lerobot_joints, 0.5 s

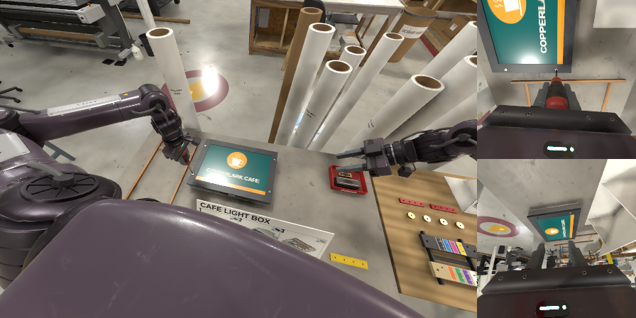R joints 81 58 -87 86 -65 36 30, 517 -185 1176, -6 71 -71, -100 -8 1, 47. L joints 49 83 -62 115 -80 -11 -145, 364 376 1080, 0 1 -100, -100 -7 -1, 29. Torso joints 946. Base. Head 23 57. Camera 119 27 1643, 50 21 -84, 39 -92 0
{"right_j1.pos": 81.0, "right_j2.pos": 57.5, "right_j3.pos": -86.8, "right_j4.pos": 86.0, "right_j5.pos": -64.9, "right_j6.pos": 36.3, "right_j7.pos": 29.7, "right_grip.pos": 42, "left_j1.pos": 48.7, "left_j2.pos": 82.5, "left_j3.pos": -62.3, "left_j4.pos": 115.4, "left_j5.pos": -79.8, "left_j6.pos": -10.7, "left_j7.pos": -145.1, "left_grip.pos": 26, "t1.pos": 946.0, "forward.pos": 0.0, "left.pos": 0.0, "turn_left.pos": 0.0, "pan.pos": 22.9, "tilt.pos": 57.3}

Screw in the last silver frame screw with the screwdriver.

{"right_j1.pos": 81.0, "right_j2.pos": 57.7, "right_j3.pos": -86.7, "right_j4.pos": 86.3, "right_j5.pos": -64.8, "right_j6.pos": 36.3, "right_j7.pos": 29.8, "right_grip.pos": 42, "left_j1.pos": 49.2, "left_j2.pos": 83.3, "left_j3.pos": -61.6, "left_j4.pos": 116.3, "left_j5.pos": -80.5, "left_j6.pos": -9.5, "left_j7.pos": -145.2, "left_grip.pos": 0, "t1.pos": 945.9, "forward.pos": 0.1, "left.pos": 0.1, "turn_left.pos": 0.0, "pan.pos": 22.9, "tilt.pos": 57.3}
